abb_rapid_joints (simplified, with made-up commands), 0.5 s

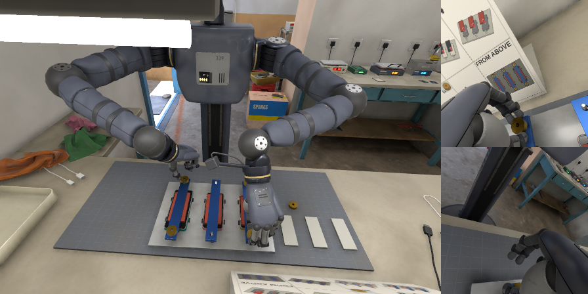R joints 87 31 -103 93 126 -77 -96, 412 -75 63, -3 1 -100, -86 50 3, 35, tips 12 24 123, 24 74 126, 6 74 125, -10 40 66, -21 39 59. L joints 79 33 -92 95 43 -76 84, 616 134 63, 0 0 -100, -97 -25 0, 20, tips 15 -28 125, 24 -63 126, 6 -62 125, -9 -41 66, -22 -39 59. Torso joints 654. Base. Camera 899 57 533, -80 -2 -60, -4 100 2
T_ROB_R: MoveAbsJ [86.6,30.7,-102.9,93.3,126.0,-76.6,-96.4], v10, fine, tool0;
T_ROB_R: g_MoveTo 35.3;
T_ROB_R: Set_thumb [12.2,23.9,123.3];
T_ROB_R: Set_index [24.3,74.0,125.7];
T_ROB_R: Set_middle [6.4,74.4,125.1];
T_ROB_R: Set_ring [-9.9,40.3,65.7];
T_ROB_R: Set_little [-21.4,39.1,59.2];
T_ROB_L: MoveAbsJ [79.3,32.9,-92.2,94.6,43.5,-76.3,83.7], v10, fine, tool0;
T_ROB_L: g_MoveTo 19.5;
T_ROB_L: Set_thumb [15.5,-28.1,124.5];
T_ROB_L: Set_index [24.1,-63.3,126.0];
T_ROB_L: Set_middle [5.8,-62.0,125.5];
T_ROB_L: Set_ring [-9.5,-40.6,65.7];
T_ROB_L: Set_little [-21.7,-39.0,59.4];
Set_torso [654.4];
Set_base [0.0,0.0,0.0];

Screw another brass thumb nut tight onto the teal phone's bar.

T_ROB_R: MoveAbsJ [86.7,26.7,-102.9,86.2,125.9,-78.4,-99.0], v80, fine, tool0;
T_ROB_R: g_MoveTo 40.4;
T_ROB_R: Set_thumb [14.9,18.4,124.7];
T_ROB_R: Set_index [24.2,74.1,125.7];
T_ROB_R: Set_middle [6.4,74.5,125.0];
T_ROB_R: Set_ring [-9.9,40.5,65.8];
T_ROB_R: Set_little [-20.9,39.6,59.3];
T_ROB_L: MoveAbsJ [80.3,39.7,-93.6,93.8,56.1,-52.3,45.8], v60, fine, tool0;
T_ROB_L: g_MoveTo 0.0;
T_ROB_L: Set_thumb [18.4,-67.7,107.0];
T_ROB_L: Set_index [20.9,-43.2,117.3];
T_ROB_L: Set_middle [4.8,-45.0,116.7];
T_ROB_L: Set_ring [-9.7,-40.6,60.9];
T_ROB_L: Set_little [-20.5,-40.0,56.0];
Set_torso [655.3];
